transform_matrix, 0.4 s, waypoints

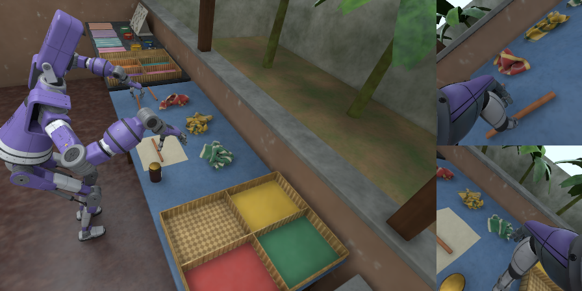R 519 -441 263, 0 0 -100, 98 17 0, 96, tips 15 -12 123, 21 106 124, 4 106 125, -13 107 122. L 532 365 55, 0 0 -100, -100 10 0, 31, tips 15 -24 124, 21 -70 126, 4 -70 125, -12 -71 122. Base. Camera 257 -1255 1025, 41 63 -66, 88 -45 11
right matrix: -0.174 0.985 0.003 0.519 0.985 0.174 -0.003 -0.441 -0.004 0.003 -1.000 0.263; gripper: 0.096; thumb: 0.015 -0.012 0.123; index: 0.021 0.106 0.124; middle: 0.004 0.106 0.125; ring: -0.013 0.107 0.122
left matrix: -0.098 -0.995 0.001 0.532 -0.995 0.098 0.005 0.365 -0.005 -0.001 -1.000 0.055; gripper: 0.031; thumb: 0.015 -0.024 0.124; index: 0.021 -0.070 0.126; middle: 0.004 -0.070 0.125; ring: -0.012 -0.071 0.122
base: 0.000 0.000 0.000

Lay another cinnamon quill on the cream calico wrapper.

right matrix: -0.174 0.985 0.003 0.519 0.985 0.174 -0.003 -0.441 -0.004 0.002 -1.000 0.263
left matrix: -0.098 -0.995 0.002 0.533 -0.995 0.098 0.006 0.371 -0.006 -0.001 -1.000 0.017
